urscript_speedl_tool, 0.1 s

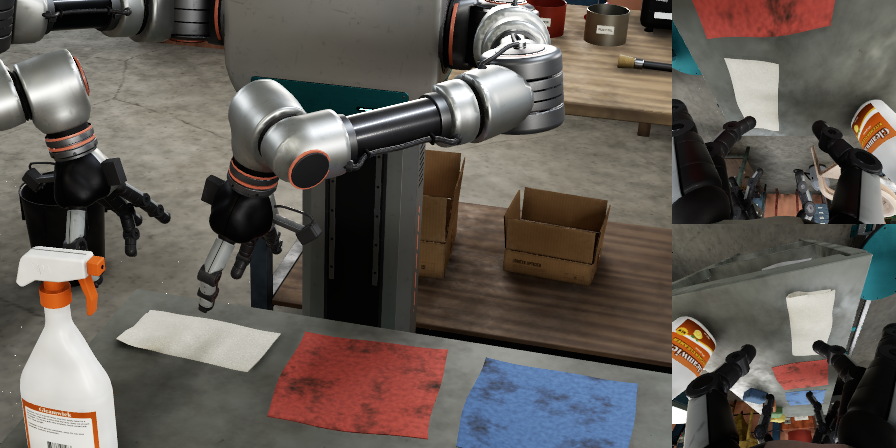R -277 686 1259, 25 96 -10, 37 0 93, 66, tips 0 -43 145, 23 103 129, 0 41 147, -23 103 129. L -129 687 1202, -26 96 10, -37 0 -93, 66, tips 0 43 145, 23 -103 129, 0 -41 147, -23 -103 129. Camera 1604, 1 45 89, 100 -1 0

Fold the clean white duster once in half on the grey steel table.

halt
